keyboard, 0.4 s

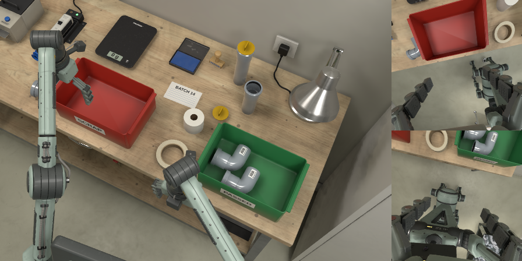R -9 1075 321, 0 100 0, 89 0 -45, 116. L -338 1075 654, 0 100 0, 89 0 -45, 116. Camera 1376, 2 89 45, 100 -2 0

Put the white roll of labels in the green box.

R> d3 f6 w21 i1 e1 l1 x5
